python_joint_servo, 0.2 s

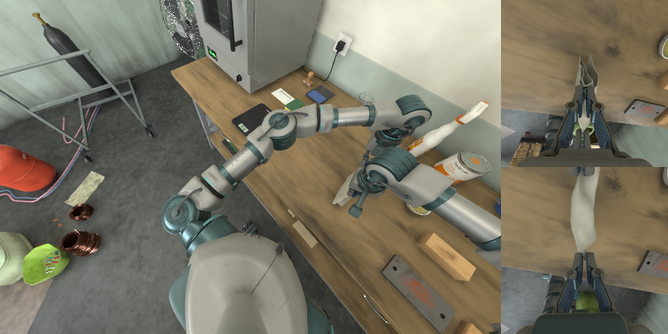R joints 129 29 -105 112 -72 86 -110, 439 -94 1061, 18 -11 -98, 14 -98 13, 5. L joints 107 -2 -84 51 -76 97 63, 564 -77 1063, -6 -14 -99, 13 -98 13, 4. Torso joints 306. Base. Camera 83 41 1589, 34 31 -89, 66 -75 0
right.servo_j([2.259, 0.503, -1.836, 1.959, -1.264, 1.494, -1.928])
right.gripper.move(0.005)
left.servo_j([1.871, -0.040, -1.469, 0.888, -1.320, 1.701, 1.102])
left.gripper.move(0.004)
torso.move(0.306)
base.move(0.000, 0.000, 0.000)

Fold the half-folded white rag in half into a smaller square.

right.servo_j([2.317, 0.501, -1.860, 1.935, -1.238, 1.561, -1.978])
right.gripper.move(0.006)
left.servo_j([1.887, -0.070, -1.436, 0.827, -1.307, 1.676, 1.079])
left.gripper.move(0.005)
